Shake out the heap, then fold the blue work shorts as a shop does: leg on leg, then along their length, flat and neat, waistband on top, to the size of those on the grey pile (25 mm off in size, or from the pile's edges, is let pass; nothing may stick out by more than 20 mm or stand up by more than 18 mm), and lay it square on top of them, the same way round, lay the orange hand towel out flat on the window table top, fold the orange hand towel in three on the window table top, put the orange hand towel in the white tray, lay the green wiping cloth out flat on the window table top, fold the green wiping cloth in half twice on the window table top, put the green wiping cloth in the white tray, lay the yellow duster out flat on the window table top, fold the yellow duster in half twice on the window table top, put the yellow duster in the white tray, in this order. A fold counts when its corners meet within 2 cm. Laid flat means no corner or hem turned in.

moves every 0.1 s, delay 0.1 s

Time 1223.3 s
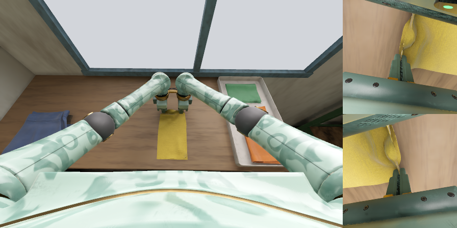C559 R517653344497600492499508600003e564585294 L491653344501600496500496400002e446588291 E500560

R501488492503500500500 L499488493502500500500
R501488492502500500500 L500488493502500500500
R501488492502500500500 L501489492502500500500
R500490493 L500491493
R500494495501500500500 L499493494501500500500
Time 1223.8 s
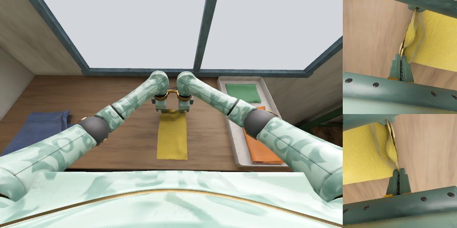C559 R517646340497600499499501600003e571586293 L491647341502600500500500400002e441591288 E500560

R500497498
hold
hold
hold
R500497497 L500496497
